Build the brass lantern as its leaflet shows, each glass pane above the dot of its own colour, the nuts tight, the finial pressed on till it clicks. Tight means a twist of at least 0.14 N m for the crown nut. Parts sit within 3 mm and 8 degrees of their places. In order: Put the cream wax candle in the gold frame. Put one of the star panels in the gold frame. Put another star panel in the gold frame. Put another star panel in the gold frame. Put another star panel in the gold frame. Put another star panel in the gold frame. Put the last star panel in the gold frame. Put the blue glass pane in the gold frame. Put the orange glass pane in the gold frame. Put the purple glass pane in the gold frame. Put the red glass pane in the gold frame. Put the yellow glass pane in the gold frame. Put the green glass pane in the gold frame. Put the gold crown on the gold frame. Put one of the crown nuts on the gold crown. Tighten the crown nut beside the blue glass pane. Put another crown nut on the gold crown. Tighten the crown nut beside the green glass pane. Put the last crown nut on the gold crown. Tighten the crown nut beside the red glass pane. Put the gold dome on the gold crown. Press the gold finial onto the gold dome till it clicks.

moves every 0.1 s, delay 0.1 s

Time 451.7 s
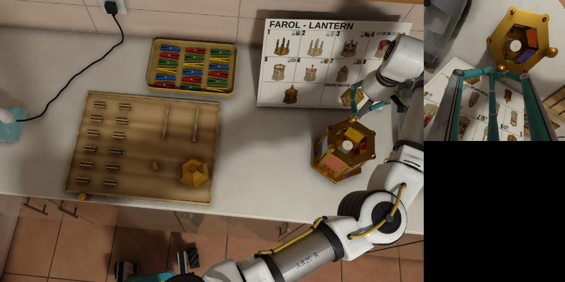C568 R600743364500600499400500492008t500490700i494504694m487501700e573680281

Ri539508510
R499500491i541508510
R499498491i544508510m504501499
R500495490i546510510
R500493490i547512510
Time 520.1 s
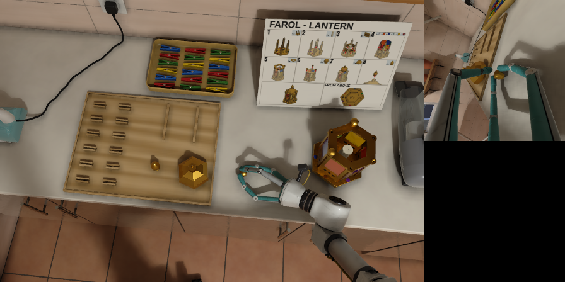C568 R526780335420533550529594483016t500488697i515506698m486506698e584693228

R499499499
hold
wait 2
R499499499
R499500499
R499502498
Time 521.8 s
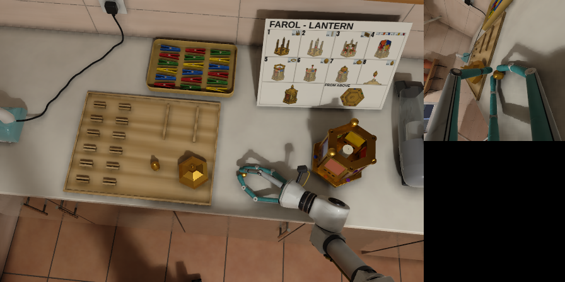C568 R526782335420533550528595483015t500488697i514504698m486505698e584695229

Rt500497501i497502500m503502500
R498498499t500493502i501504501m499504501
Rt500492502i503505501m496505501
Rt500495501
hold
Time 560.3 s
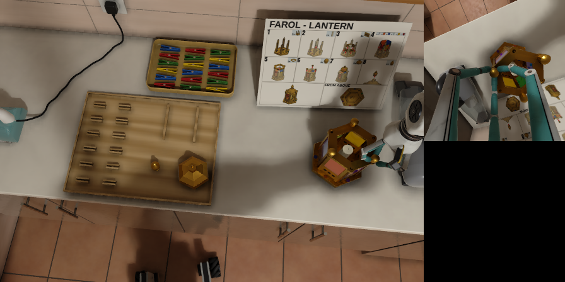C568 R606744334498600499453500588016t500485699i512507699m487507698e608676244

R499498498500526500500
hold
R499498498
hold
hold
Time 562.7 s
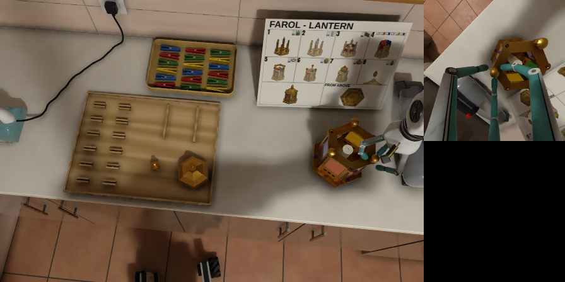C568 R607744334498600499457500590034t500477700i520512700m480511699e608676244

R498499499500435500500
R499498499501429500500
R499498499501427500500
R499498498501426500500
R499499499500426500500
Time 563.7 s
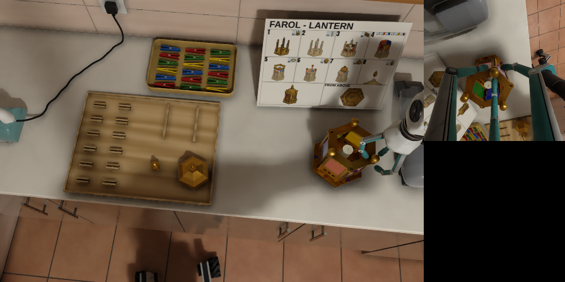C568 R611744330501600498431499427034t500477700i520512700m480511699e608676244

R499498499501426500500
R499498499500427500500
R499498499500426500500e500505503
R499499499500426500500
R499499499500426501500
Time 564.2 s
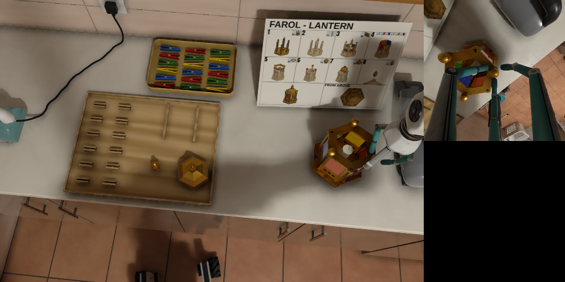C568 R615744333501600500541499409034t500477700i520512700m480511699e608677244

R499498499501427501500
R499498498501427501500
R499498498501427500500
R499498498501426500500
R499498499500426500500
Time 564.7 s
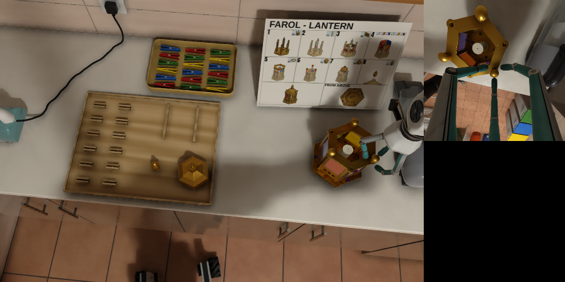C568 R614744336500600501598501480034t500477700i520512700m480511699e608676244

R499499499500426500500
R499499499500426500500
R499498499501433500500
R499498498501446500500
R499498498500463500500t500503499i496497499m503498499
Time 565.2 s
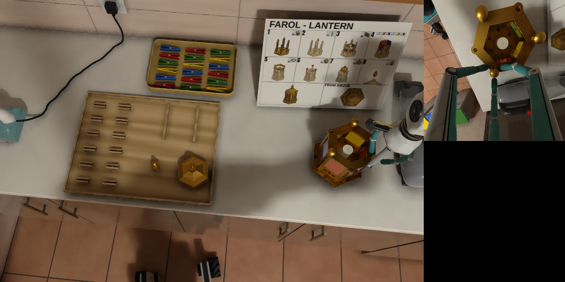C568 R609744338499600501562500579034t500477700i520512700m480511699e608676244

Rt500507498i491494497m508495498
R498498499500492500500t500505500i496497500m504498500
Rt500508501i494497501m506497501
Rt500498501i500500501m500500501
Rt500504498i492496497m507496497
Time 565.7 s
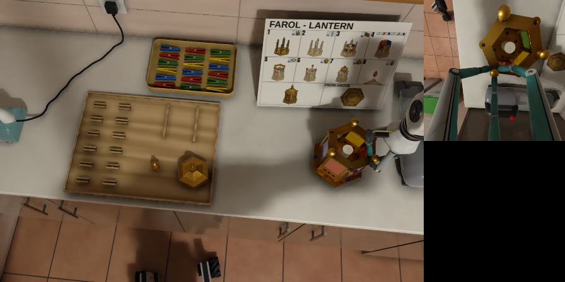C568 R609744337498600501547500588020t500484700i514508700m486508700e608676244

R499499499t500508497i487493495m512493495
Rt500510497i486492495m513492495
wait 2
Rm513492495
Ri486493494
hold
Rt500509497i485493494
hold
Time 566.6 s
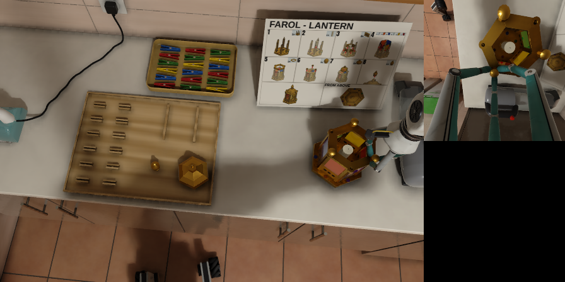C568 R609744337498600501547500588017t500485698i513507699m488507698e608676244

hold
R499498498500512500500m514492495
R499498498500525500500
R499498498500540500500
R499498498500550500500
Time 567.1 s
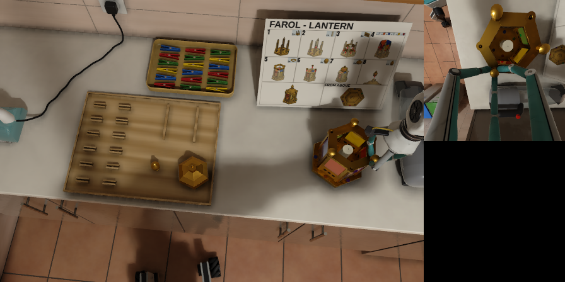C568 R609744338498600501561500579017t500485698i513507699m488508699e608676244

R499498499500557500500
R498499499500559500500
R498499499500556500500
R498498498500550500500
R499498499500540500500
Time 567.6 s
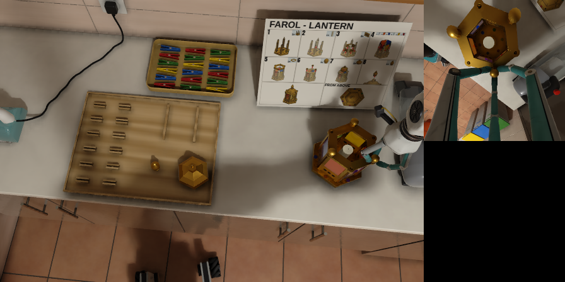C568 R613744337499600501600501505017t500485698i513507699m488508699e608675244

R499498499500531500500
R499498499500519500500
hold
hold
hold
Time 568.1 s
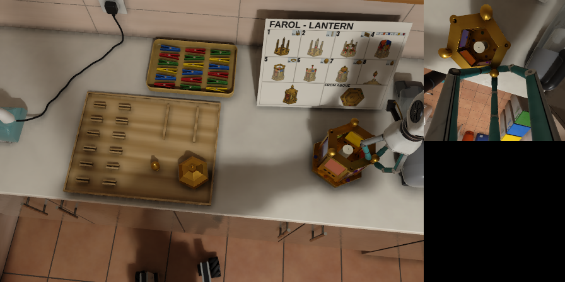C568 R614744336500600501597501477017t500485698i513507699m488507699e608675244

hold
R499498498500513500500
R498498498500528500500
R499498498500544499500
R499498499499552499500
R499498499499549500500
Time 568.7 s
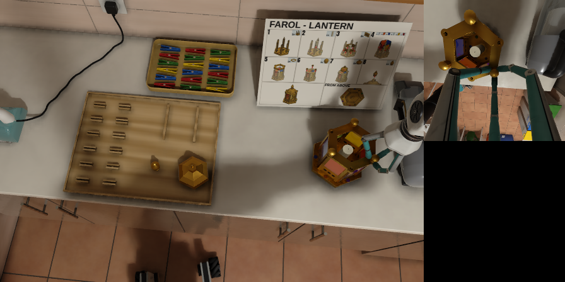C568 R614744335501600501580500440017t500485698i513507699m488507699e608675244

R499498499500541500500i485494495
R499498498500526500500
hold
hold
hold
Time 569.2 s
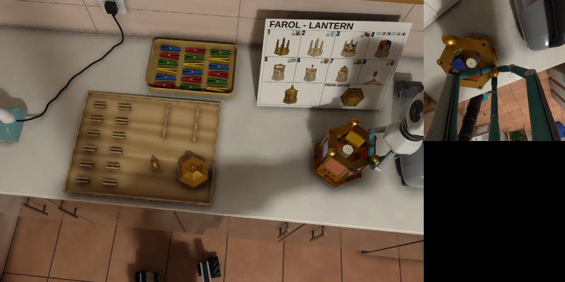C568 R615744333501600500553500415017t500485698i513507699m488507699e608675244

hold
R499498499500514500500
R499498499500528500500
R499498499500544499500e500505502
R499498499500551499500
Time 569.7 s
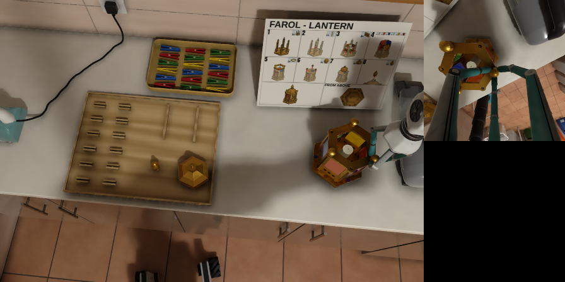C568 R615744333500600500536500407017t500485698i513507699m488507699e608675244

R499498499500549499500
R499498499500541500500
R499498498500526500500
hold
hold
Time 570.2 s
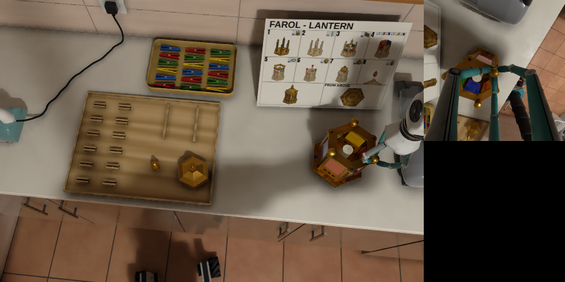C568 R613744331501600499479499402017t500485698i512508699m487507699e608675244

hold
hold
R499498499500514500500
R499498499500528500500
R499499499500544500500
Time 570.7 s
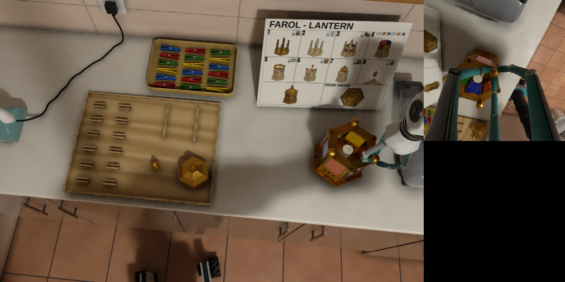C568 R613744330501600499470499404017t500485698i512508699m487507699e608675244

R499498498500551499500
R499498498500549499500
R499499498500541499500
R499499499500526500500m514489494
Ri486495495m513487494
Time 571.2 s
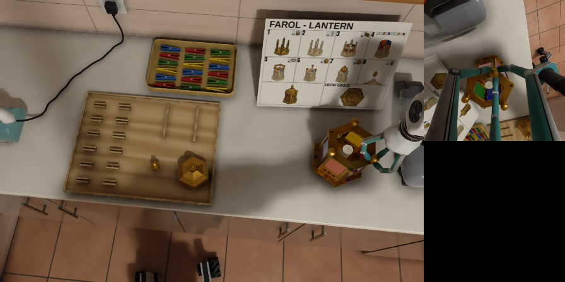C568 R610744329501600498417500444016t500485698i512506699m489511699e608675244

hold
R499498499500501500500i486496495m511485494
hold
hold
Rt500518494i475490490m523482488
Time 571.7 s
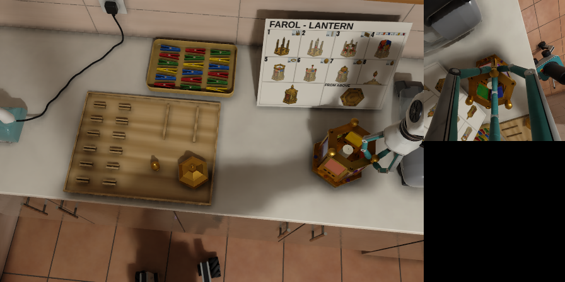C568 R610744329500600498415499447016t500485698i513506699m488508699e608675244

R499499498500501500500t500529488i461483480m537475478
R499499498500507500500t500531486i458481477m540473475
R499498498500513500500
R499498498500517500500
R499498498500516500500
R499498498500511500500m539472475
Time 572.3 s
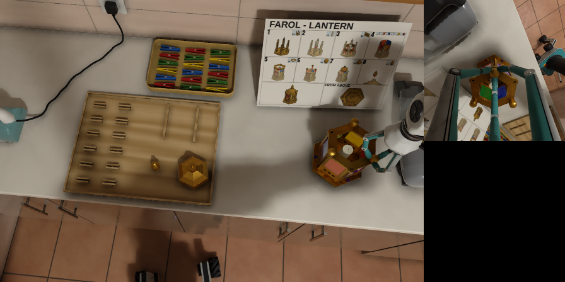C568 R610744330500600498408499461015t500487697i512506699m488508698e608675244

hold
hold
hold
R499498498500508499500t500529487i458482477m539471475
R499498498500514499500
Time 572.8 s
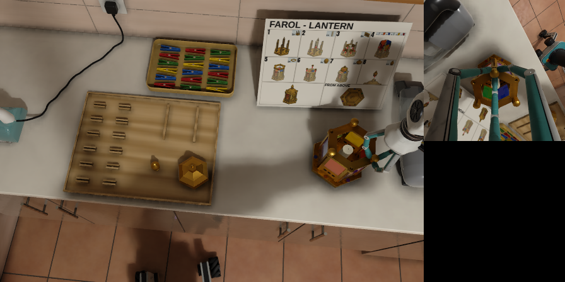C568 R610744330500600498406499467014t500487697i512506699m489508698e608675244

R499498498500519499500
R499498498500518500500
R499498498500513500500i457483477m538470475
hold
Ri456485477m537468475
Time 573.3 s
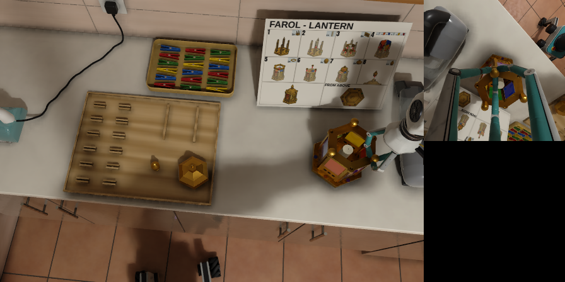C568 R609744330500600498401499487015t500487697i513505699m489509698e608675244

hold
hold
R498498498500507500500
R498498498500514500500
R499498498500519500500t500529488i455486477m537468475
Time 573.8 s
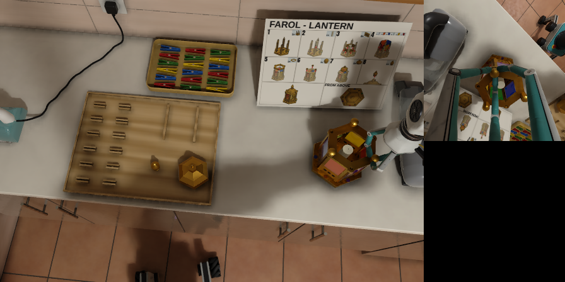C568 R609744330499600498400499491015t500487697i512506699m489509698e608675244

R499498498500518500500
R499498498500513500500
Rm537466475
hold
hold
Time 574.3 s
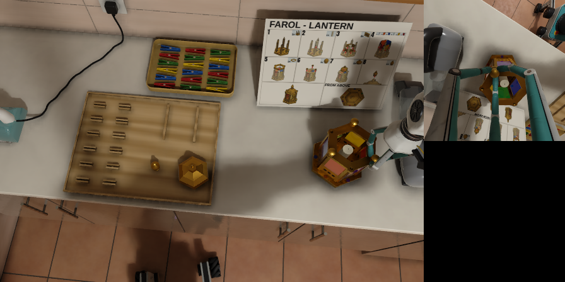C568 R608744330499600498401499510015t500487697i513506699m489509698e608675244

Ri454488477m536466475
hold
R498498498500504499500
R498498498500511499500t500528488m535465475
R498498498500517499500
R498498498500519500500
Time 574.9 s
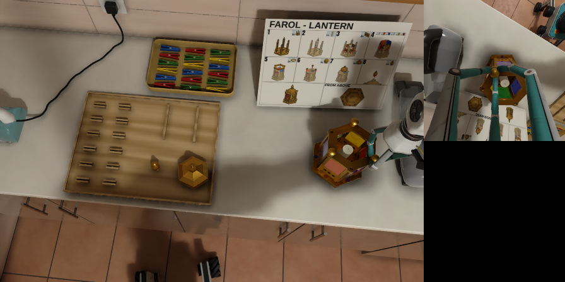C568 R608744330499600498401500516015t500487697i512506698m489509698e608675244

R499498500501516500500i456491478m536464475
R500498501501510500500
Ri457493479m535462474
hold
Ri457495479m534461474
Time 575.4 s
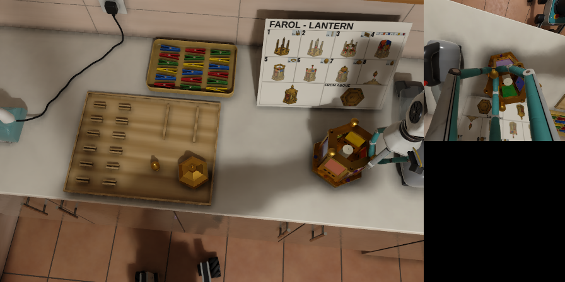C568 R607744330499600498405500532014t500487697i510504698m488511699e608674244

hold
Rt500521491i469490485m531473481
Rt500507498i488499497m509489496
Rt500499500i500501500m499500500
Rt500499500i500502500m498500500
Rt500498500i500502499m498500500
Rt500498500i500502499m498500500
Rt500494500i504505499m494501500
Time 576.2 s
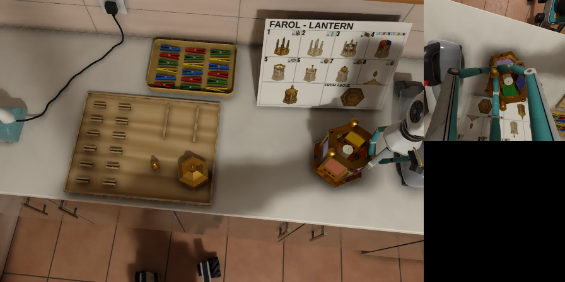C568 R607744331499600498406500533021t500484697i515505699m486512699e608674244

Rt500493501i507507500m494501500
Ri507507501m495500501
Rt500497501i504504501
Rt500499501i500501501m498499500
Rt500499501
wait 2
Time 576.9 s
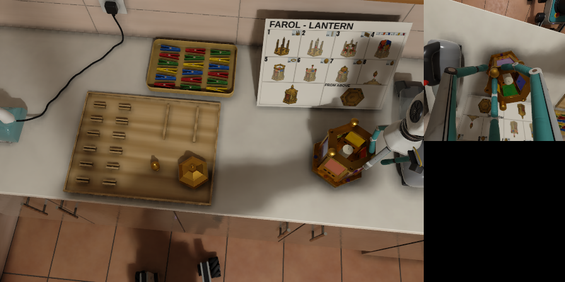C568 R607744331499600498406499533035t500476699i521512700m479512699e608674244

Rt500503500i498498500m502499500
Rt500505499i494496498m505497499
R498498498t500515495i481489493m518489494
Rt500502500i498499500m502499500
Ri504503502m496502502
Rt500509498i487493496m514493496
Rt500527489i466480483m535480483
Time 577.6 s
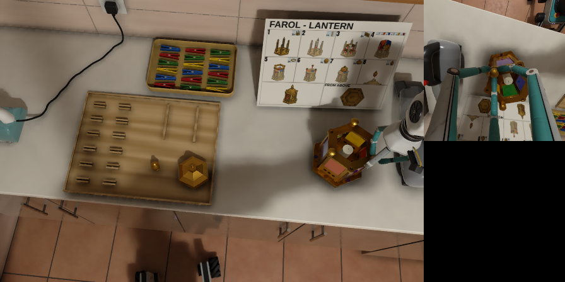C568 R607744331499600498406500533024t500482699i516509699m484509699e608674243

Rt500538481i453473471m548473470
Rt500536483m547474471
R498498499t500534484i456473472
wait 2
Ri457473472
R498498499500501500500
R498498499500507500500e501507503
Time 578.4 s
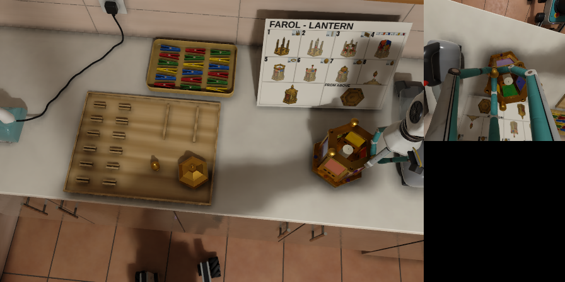C568 R607744331499600498406499533014t500487697i510507697m487507698e608674243

R498498499500513500500
R498498499500517500500
R498498499500518500500
hold
R498498499500507500500
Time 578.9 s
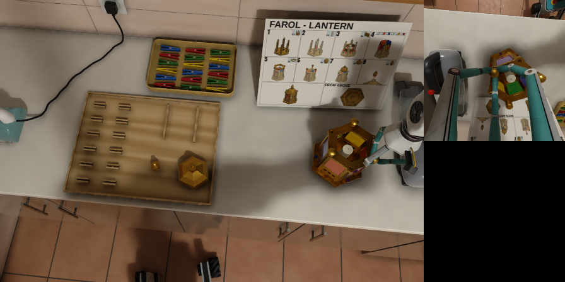C568 R607744332498600499414499552014t500487697i513504697m490509698e608675243

Ri453477472m543471472
hold
Ri452479472m542470472
hold
Rt500518494i474489489m523483489
Rt500499500i500499500m501500500
Ri501500500m500501500
R498498498t500499500i501501500m499501500
Rt500499500i501501500m499501500
Ri502501500m498501500
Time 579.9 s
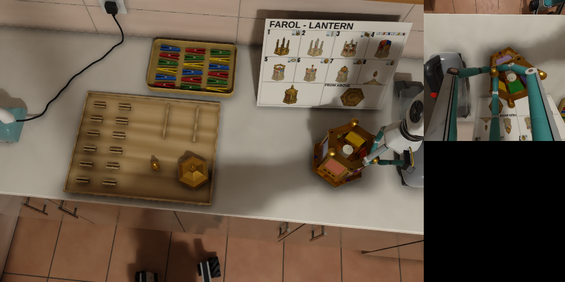C568 R606744332498600499415499553020t500483697i515505698m487511698e608675244

Rt500497500i503502500m498502500
Rt500498499
Rm498501500
Rt500498501i502503501m496500500
Rt500497502i502504501m495500501
Rt500496502i502504501m496500501
